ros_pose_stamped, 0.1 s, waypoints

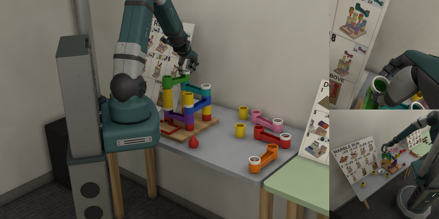R 344 486 229, -19 31 -93, 86 51 0, 38, tips 15 20 124, 21 74 126, 4 73 125. Base. Camera -5 -1346 855, 12 91 -40, 99 -16 -6
pose: {position: {x: 0.3445, y: 0.4862, z: 0.2289}, orientation: {x: -0.485, y: -0.855, z: -0.090, w: 0.160}}
gripper: {position: 0.0382}
thumb: {thumb_x: 0.0153, thumb_y: 0.0201, thumb_z: 0.1244}
index: {index_x: 0.0214, index_y: 0.0736, index_z: 0.1257}
middle: {middle_x: 0.0038, middle_y: 0.0731, middle_z: 0.1254}
base: {forward: 0.0000, left: 0.0000, turn_left: 0.000}

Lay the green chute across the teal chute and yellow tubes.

pose: {position: {x: 0.3445, y: 0.4858, z: 0.2280}, orientation: {x: -0.485, y: -0.855, z: -0.090, w: 0.158}}
gripper: {position: 0.0195}
thumb: {thumb_x: 0.0164, thumb_y: 0.0421, thumb_z: 0.1190}
index: {index_x: 0.0210, index_y: 0.0591, index_z: 0.1221}
middle: {middle_x: 0.0043, middle_y: 0.0642, middle_z: 0.1230}
base: {forward: 0.0006, left: 0.0000, turn_left: 0.000}
